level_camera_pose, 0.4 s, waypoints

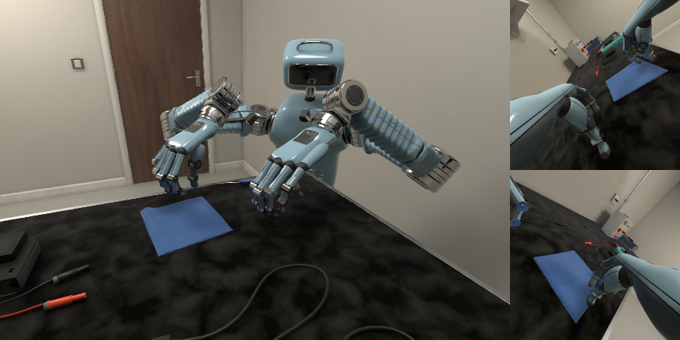R -154 283 589, 1 100 0, -61 1 -80, 24, tips 16 69 126, 25 109 128, 6 110 127, -11 110 123, -28 113 106. L 52 271 496, 0 100 1, 76 0 65, 76, tips 16 -33 127, 25 -126 127, 6 -124 127, -11 -125 122, -27 -128 106. Camera 334, 0 38 92, 100 -1 0
R462571397501600500439501420024t500500500i500500500m500500500r500500500l500500500 L513568374500600501576500565076t500500500i500500500m500500500r500500500l500500500

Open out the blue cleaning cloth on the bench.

R462571397500600500440500420024r500501500 L499569372500600500582500558067t500493502i500508499m500504500r500507500l500507500
